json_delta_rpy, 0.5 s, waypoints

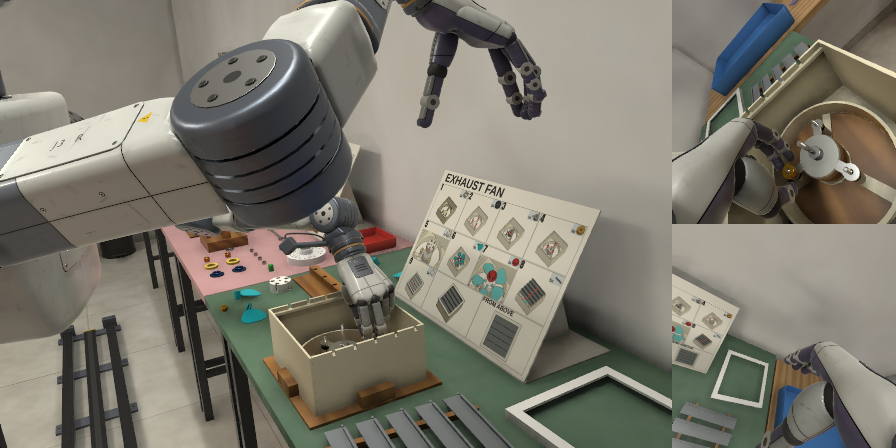R 622 -122 1260, 0 0 -100, 100 0 0, 96, tips 15 -12 123, 21 106 124, 4 106 125, -13 107 122, -28 104 102. L 527 134 860, 8 -1 -100, -22 98 -3, 22, tips 12 -28 123, 24 -67 126, 6 -62 124, -10 -41 59, -22 -40 54. Base. Camera 353 -763 1346, 14 95 -29, 98 -17 -8

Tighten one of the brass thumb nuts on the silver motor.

{"right": {"position": {"x": 0.2, "y": -0.5, "z": -0.4}, "thumb": {"thumb_x": -0.1, "thumb_y": 0.0, "thumb_z": 0.0}}, "left": {"position": {"x": 0.1, "y": -2.3, "z": 2.0}, "rotation": {"roll": -1.3, "pitch": 1.2, "yaw": 47.4}, "grip": 0.22, "thumb": {"thumb_x": 2.8, "thumb_y": -1.4, "thumb_z": 0.6}, "index": {"index_x": -0.4, "index_y": 1.6, "index_z": -0.2}, "middle": {"middle_x": 0.6, "middle_y": -3.3, "middle_z": 0.9}, "ring": {"ring_x": 0.1, "ring_y": 0.7, "ring_z": 6.0}, "little": {"little_x": 0.1, "little_y": 0.7, "little_z": 4.4}}, "base": {"forward": 0.0, "left": -0.1, "turn_left": 0.0}}
